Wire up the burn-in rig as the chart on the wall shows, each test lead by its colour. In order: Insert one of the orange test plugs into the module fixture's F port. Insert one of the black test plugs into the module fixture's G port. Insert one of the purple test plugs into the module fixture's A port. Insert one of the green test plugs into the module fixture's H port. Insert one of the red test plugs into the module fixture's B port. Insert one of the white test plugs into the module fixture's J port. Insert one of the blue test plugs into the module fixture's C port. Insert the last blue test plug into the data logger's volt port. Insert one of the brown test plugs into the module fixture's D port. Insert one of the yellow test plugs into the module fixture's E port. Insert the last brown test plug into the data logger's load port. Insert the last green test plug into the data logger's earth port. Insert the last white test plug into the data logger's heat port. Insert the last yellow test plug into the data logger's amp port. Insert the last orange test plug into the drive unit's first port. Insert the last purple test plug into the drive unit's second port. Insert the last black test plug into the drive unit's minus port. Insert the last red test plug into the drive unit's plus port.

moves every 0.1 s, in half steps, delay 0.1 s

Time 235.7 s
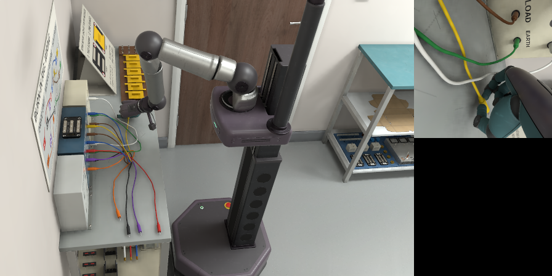C543 R444821618485579559403500475001t518535606i518557607m507544563r490541557l478541552e473694571

R538418475498450499500t500505497i501495498
R541420470498448499500t501506497i501494497r500501499
R540422469498446499500t501508497i501493497
R536422466498446499500t501509496i501492496
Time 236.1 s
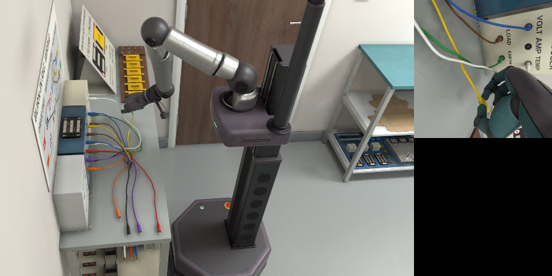C543 R447809615471579554412500452002t517534606i519557608m507545563r490542556l478542551e477682574

R530424465498446499500t501510495
R524426463498446499500i502491495e538440501
R517428463498446499500
R501436465498446499500
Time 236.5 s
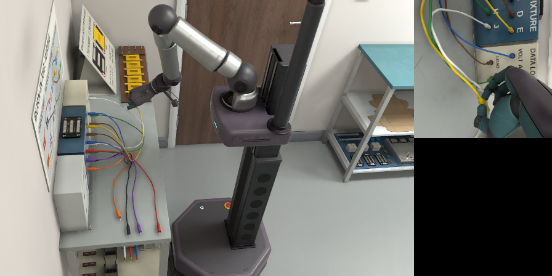C543 R452796609456579542432501427002t517534607i518557608m507545563r490543556l478542551e483672576

R486448470498446499500
R467462474498444499500
R452474478498446499500
R438486481498446499500
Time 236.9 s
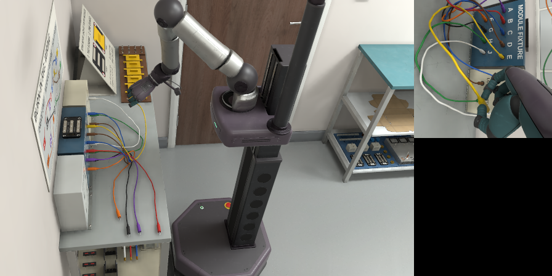C543 R451787603447580529453500412001t517534607i519557608m507545563r490543556l478542551e488666575

R427496483500446500500
R417504484500446500500
R411510487500446500500t501509496i501492496
R404516485498448499500t501506497i500495497
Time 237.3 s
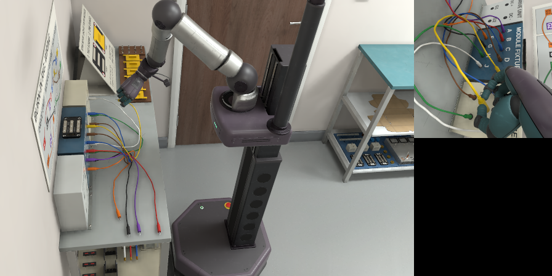C543 R439786599441580510484500401001t517534607i519557608m507545563r490543556l478542551e485669576

R402520486498450499500t501505498i500496498
R411524487500458500500
R427524488500468500500r500500501
R453518491m500500501
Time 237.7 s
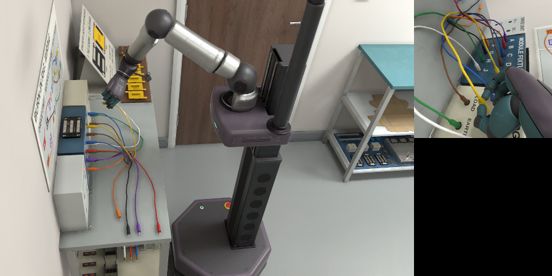C543 R424789596441580493512500401002t517534607i518557608m507545563r490543556l478542551e479680578

R477510495499490502500
R491502499
hold
hold
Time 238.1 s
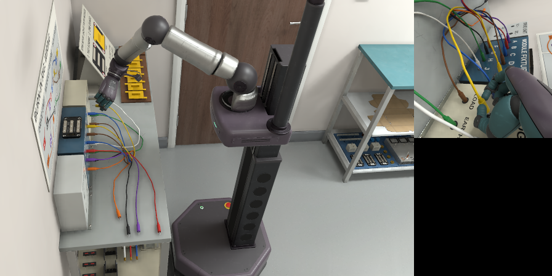C543 R418791595442580488520500402002t517534607i518557608m507545564r490543557l478542551e477685579

hold
R498498499502500497500
R494498498503498492500
R491498499502496489500
R488498500502496489500
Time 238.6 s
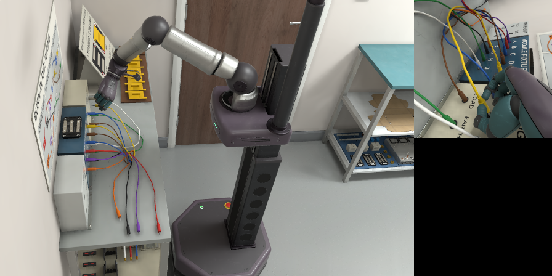C543 R417791595443581488521500402002t518534607i518557608m507545564r490543557l478542551e477686579

R488498500501496491500
R489498498
R492498497
R492498497
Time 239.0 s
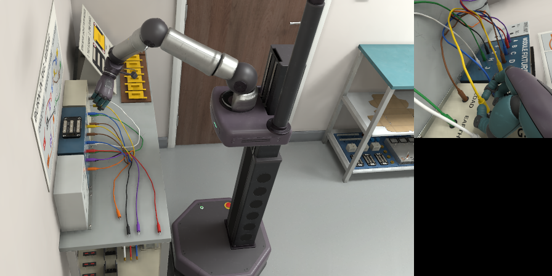C543 R415791595447584487523499403002t518534607i518557608m507545564r490543557l478542551e476688578

R492498497
R492498497
hold
hold
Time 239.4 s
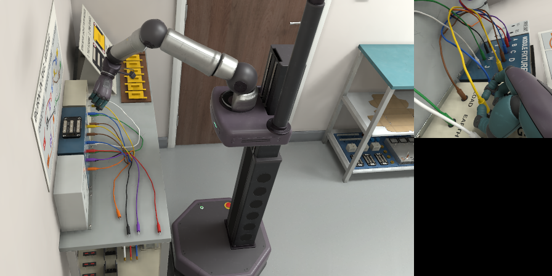C543 R414791595448584487523499403002t518534607i518557608m507545564r490543557l478542551e475688578

hold
hold
R500498500t500508496i501493496l501499501
R497498501t501510494i502491495
R496498499
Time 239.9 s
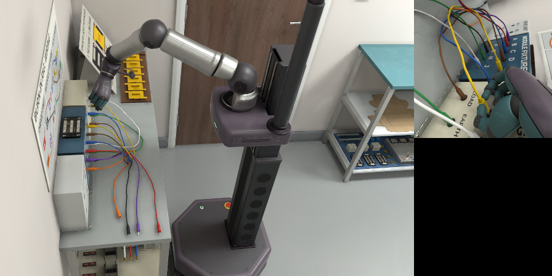C543 R413791594448584487523499403002t518534607i518557608m507545564r490543557l478542551e475689578

R493498500t501513493i502489494m500500499l500501500
R491498499t501514492i502487492r499501499l500501499
R489498498t501516491i503485491
R489498498t501518489i503483489
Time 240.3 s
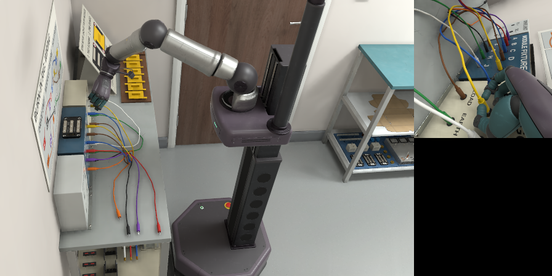C543 R413791595448584487523499403001t518535607i519557608m507545563r490543557l478542551e475689578

R491500496t502520488i503482488
Rt502521487i503481487
hold
hold
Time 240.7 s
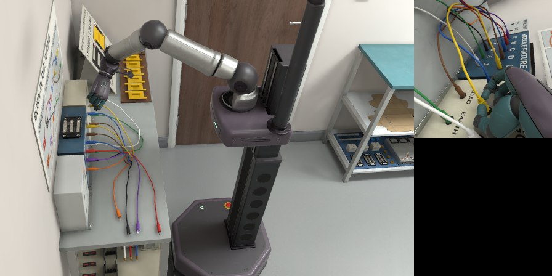C543 R412791594448584487523499403001t518535607i519557608m507545563r490543556l478542551e475690578

R500498500t501516491i502485491
R503498499t500506497i500494497
R504500501t500499500i500501500
R507500500501500503500t500496500i499503500
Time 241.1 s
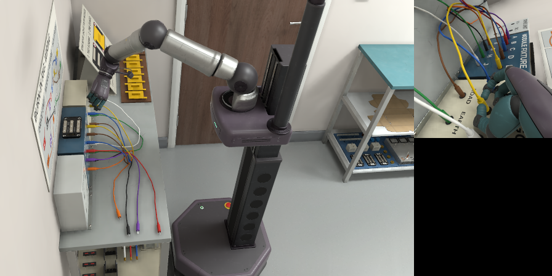C543 R412791594448584487523499403001t518535607i519557608m507545563r490543556l478542551e475690578

R509500501498502513500i500504500
R513500502495502526500
R518500502493504536500t500501500i500502500m500500502r500499501l500499501
R519500503493504541500t500501500m500499506r500500503
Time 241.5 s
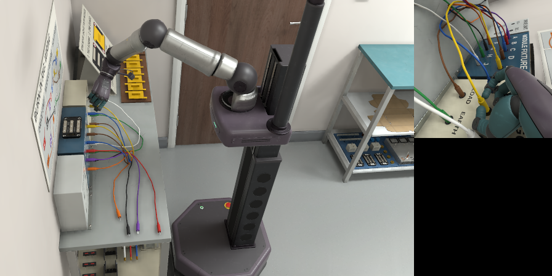C543 R412791594443581487522500403007t518531607i519561608m507545563r490543556l478542551e476688579

R521502502491504542500i499501500r500499504l501498505
R521504502493504543500m500500506l500499503
R521504502493504543500m500500506r501497504l501499506
R518502502493504541500r500498504
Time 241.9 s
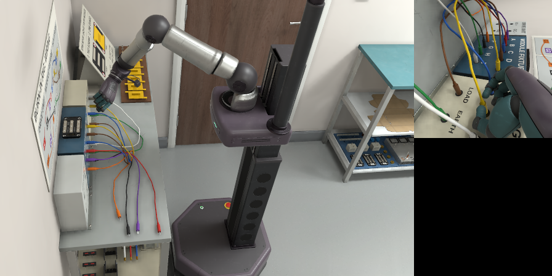C543 R414791595426566485520500402006t518532607i518562608m507544569r490542560l478540555e477687584

R513500502495504530500r500499505l501499504
Rr500500502
Rt499500500r500500502
hold
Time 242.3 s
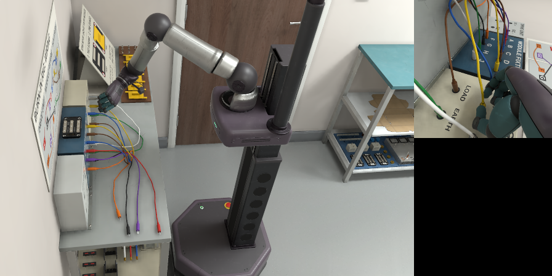C543 R416791595415551485518501402006t518532607i518562608m507543573r490540565l479539559e478688589

R503500499499500502500
Rm500500501
hold
Rt500505500i500495500
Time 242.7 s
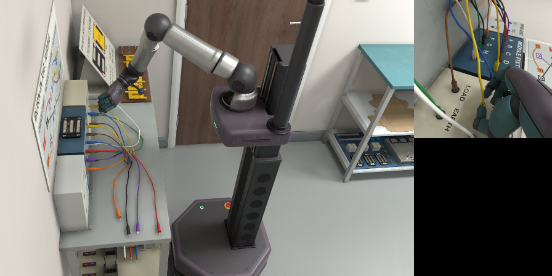C543 R416791595415550485518501402006t517532607i518562608m507543574r490540566l479539560e478688589

hold
hold
Ri500498500
R503498499
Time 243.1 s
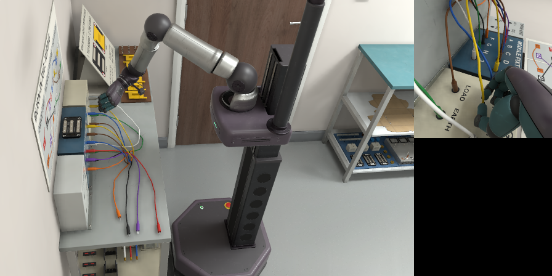C543 R416791595415550485518501402000t517537607i518558608m507543574r490540566l479539560e478688589

Rt501500498i501496498m500500499r500500499l500500499
Rt500501500i500499500m499500500r500501500l500501500
R497498498t501502498i501496498m500500499r500500499l500500499
R491498496t500504497i501494497m500500497r500500497l501500497
R484498495t500502499i500496499l501500497
R480496494t500501500i500498500m500500497r500500497
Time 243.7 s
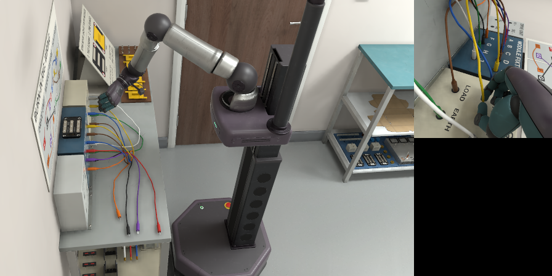C543 R416791595415550485518501402000t518537606i519555607m506543573r490540565l479539559e478688589

R477496495t500503499i501497499m500500497r500500497l500500498
R479496496t500503499m500500497l500500498
R477496495m500500497r500501498l500501498
R474496492t499504499i500495498m500500497r500501498l500501498
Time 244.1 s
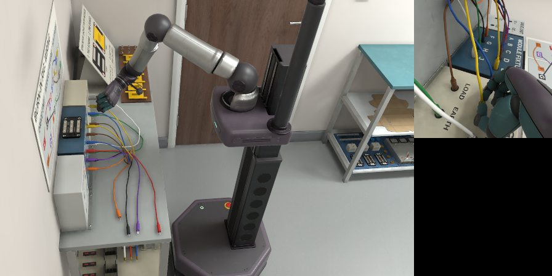C543 R414791595415550485518501402000t518536605i519555607m507543569r490540561l479539555e478689589

Rt500506499i501494498m500500497r500501498
Rt500508498i501493497r500501498l500501498
Rm500501498r500501498
Ri501492497l500501498
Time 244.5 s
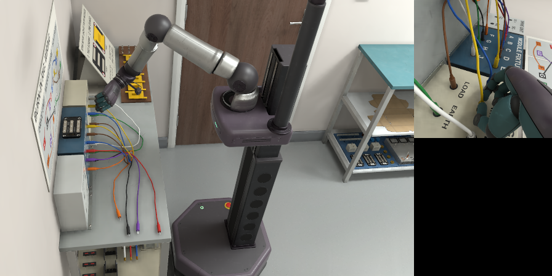C543 R413790594415550485518501402000t519536605i520555607m507544565r490541558l478541552e478689589

R484498495m500501498r499501498
hold
R486500496t499506498i500494498
R488502497t500502499i500498499m500500501r500500501
R492502497501498498500t500499500i500501500
R494502498503500485500t500496502i500503501r501500501
R498502499506500468500t500494503i500505501
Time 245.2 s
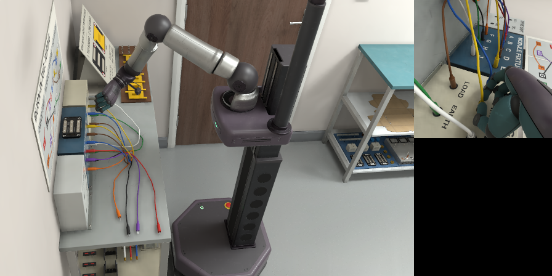C543 R412790594415550485518501402000t519536604i520555606m507545563r490542556l478542551e477689588

R501502498510500456500t499492502i499510502m500499505r500500503l501498503
R501496498509500453500t498490503i498510502m500500506r499499504l501498505
R514482497504504457500t498496501i498505501m500500506l500499504
R525464490498510467500t499500500i499501500m500500505r500497504
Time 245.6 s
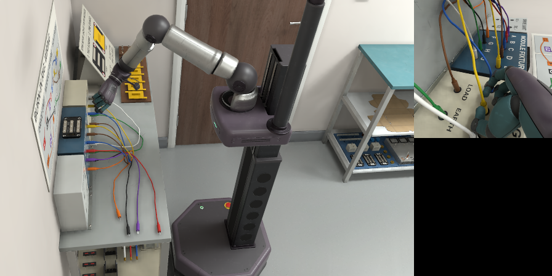C543 R412791594424563486518501402009t519530606i519563607m507544567r490542559l479540553e477687583

R538456472491520470500i499499500m500499504r500498504l500500502
R546456449486526470500t500502500
R548464419483530467500t500501500l500500502
R548476398481532466500m500500501r500501501l500500502
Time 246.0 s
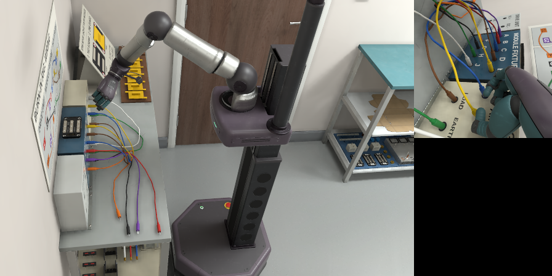C543 R416787592437577489512496401012t518528606i518565608m507544573r490539564l478540557e479680578

R547486380481532466500r500501501
R547492373481532466500r500501501
R548494369483532465500l501500501
R549496367481532464500
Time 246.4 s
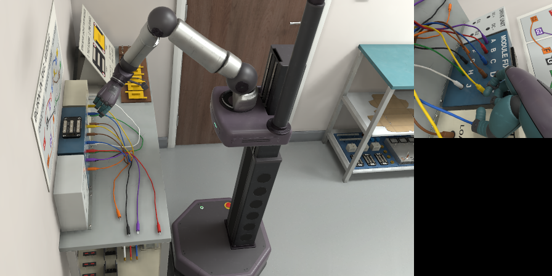C543 R425784574451587491490485402011t518529606i517565608m507543574r490540566l478540559e483671568

R550496365481532464500
R550496365480532465500
R550496365481532466500e533470435
R550498365481534466500
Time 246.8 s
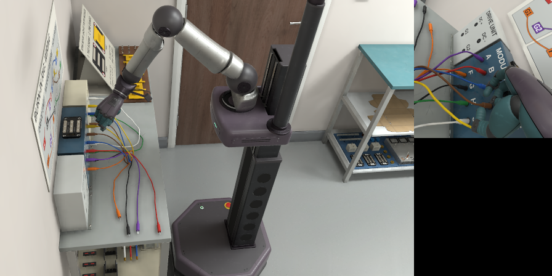C543 R433784553468594489470479407011t518529606i517565608m507543574r490540566l479540559e489664558

R550502365483534465500
R549506367483534465500
R548512372483532465500
R546518375481532466500
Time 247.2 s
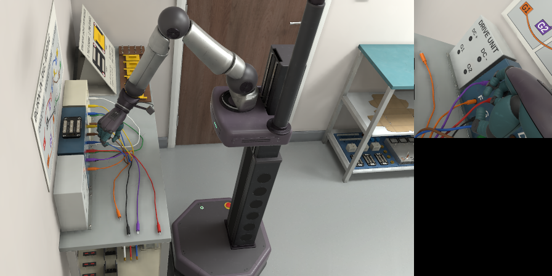C543 R439784534481597485452478415011t518529606i517565608m507543574r490540566l479540559e494660549

R546528379480532465500
R544538383480534465500
R541550390481534466500
R539562397481532466500e482550447
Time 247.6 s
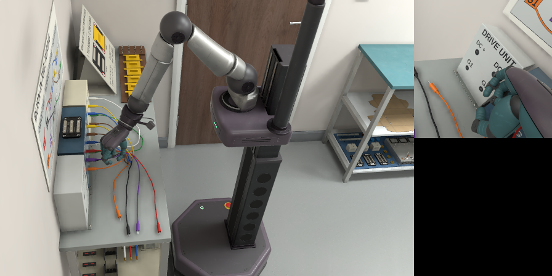C543 R448788511498597476432481429011t518529606i517565608m507543574r490540566l479540559e495661542

R536578404481532466500
R534592412481532466500
R532600423483532467500
R528602435484530470500
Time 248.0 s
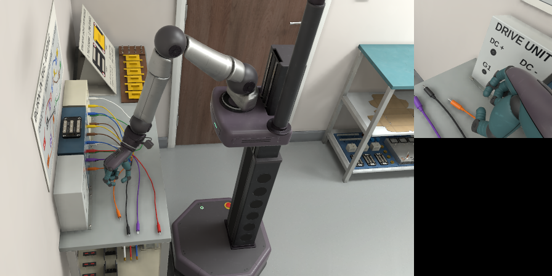C543 R454799495511593465418489444011t518529606i517565608m507543574r490540566l479540559e491671534

R522594452486524474500
R514580468489520481500
R507554486
hold
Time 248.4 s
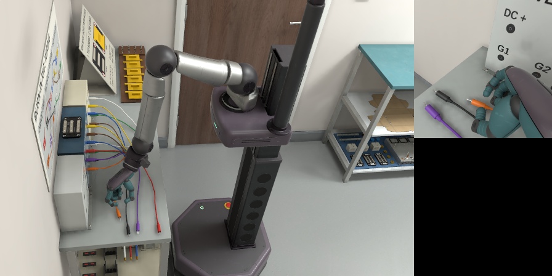C543 R457813486519588457410498456011t518529606i517565608m507543574r490540566l479540559e485685530

R503510499
hold
hold
hold
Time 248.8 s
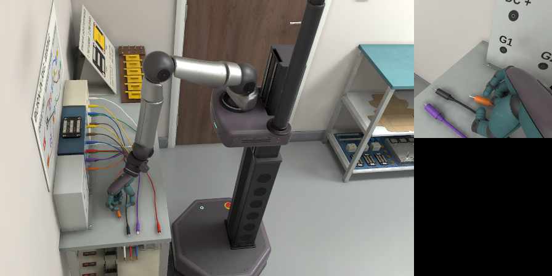C543 R458818484520587454408500460011t518529606i517565608m507543574r490540566l479540559e484689529

hold
hold
R501498503
R499496504
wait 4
R491514499t500502500i500498499
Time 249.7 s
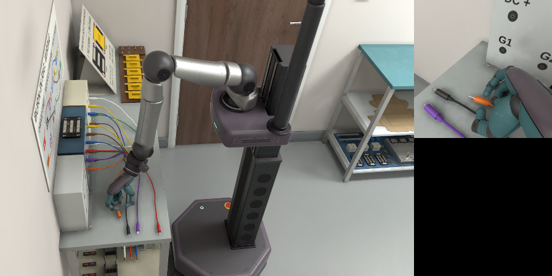C543 R458818485520587454408500460011t518529606i517565608m507543574r490540566l479540559e484688529

R483530493t500507498i501493497m500500498r500500498l500500499e491534492
R480542494t500503499i500497499m499500500r500499500l500499500
R486542496t501507497i501494497m500500498r500500498l500500498
R493528500t500499500i500499500m500500501r500500501l500500501
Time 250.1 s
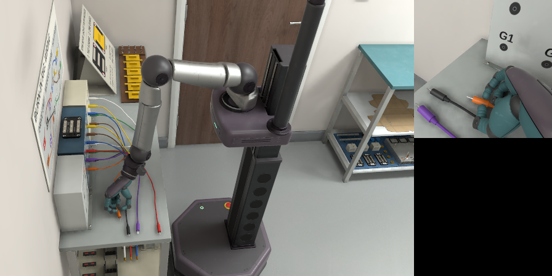C543 R456822484520587454408500460004t518533605i518561606m506543573r490540565l479539559e482692529

R499514502500502500500t500501500i500497500m500500499r500501498l500500499
Rt499496503i499504503m500500502r500500502l500500501
Rt499496503
Rt499495503i499505503
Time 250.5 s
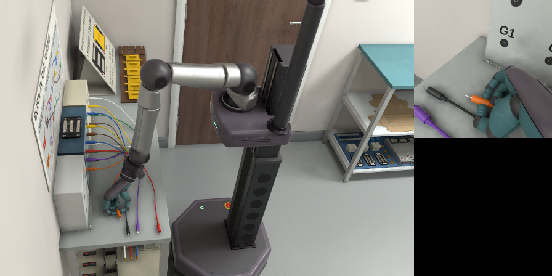C543 R454825483520587454408500460003t518534605i518560606m506543573r490540565l478539559e482695528

R503504502i499504502
Rt499502502i500497502
Rt499503501i500496501
Ri500495500
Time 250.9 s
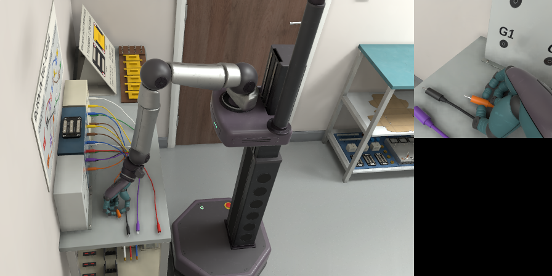C543 R454824483519587454408500461004t518533607i518561608m506543574r490540566l478539559e482695528

Rt499504499i501494499
Rt499500499i500498499r500500499
Rt500504497i501495497m500500498r500500498l501500499
Rt500508496i502492496m500500497r500500497l501500497
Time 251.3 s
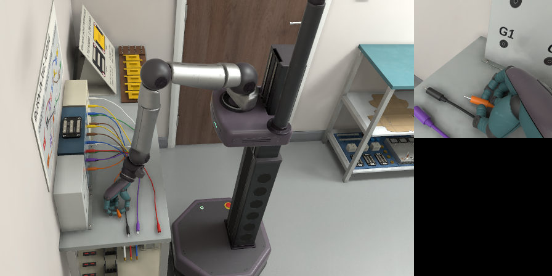C543 R454825483520587454408500461002t518534606i518557608m506543574r490540566l478539559e482695528

Rt500510496i502491496m500500497r500500497
Rm500500497r500500497l501500497
Rm500500497r500500497
Rm500500497r500500497l500500498
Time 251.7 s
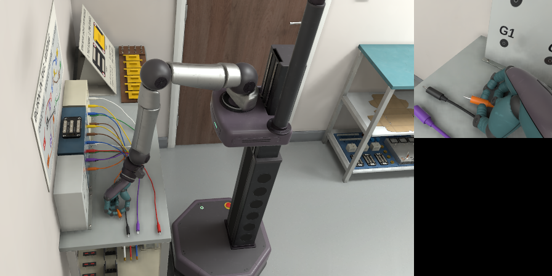C543 R454825483520587454408500460000t519535606i520556607m506543570r490540562l479539556e482695528

hold
Rm500500497r500501497l500500498
hold
Rm500500497r500501498l500501498
R502502504
R496496517498506499500m500501498r500501498
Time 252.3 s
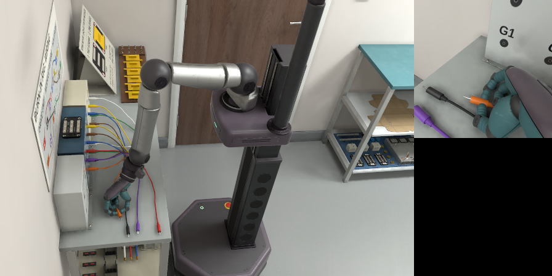C543 R454825483520587454408500461000t519535606i520556607m507543565r490541558l479540552e482695528

R491488532498514499500
R485478545499528497500t500510496i501491496m500501499r499501499l500501499
R484468549498538496500t500508496i500492496m500501499r499501499
R488464540499546494500t501505498i500495498l500501499
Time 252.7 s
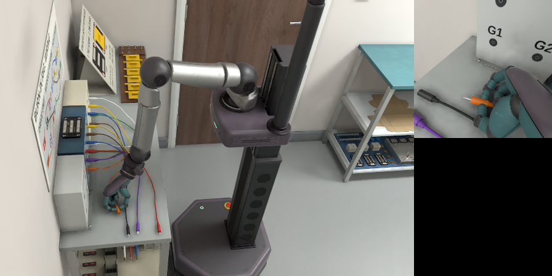C543 R452823488517586452405501469000t518535606i520556608m506544563r490542556l478541551e481694529

R493466529499550494500t500505498i500496498r500501500
R500470514499552494500i501495498
R503474507499554494500t501507497i501494497e545472443
R507476497499554494500i501493496
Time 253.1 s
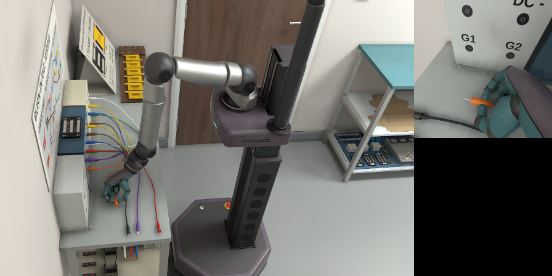C543 R451818492506585448400504495001t517535607i519556608m506545563r490543556l478542551e485688527

R509478494499554494500t501508496i501492496
R509480489499554494500t501509495i502492495
R510480488499554494500t501510495i502491495
R510482485499554494500
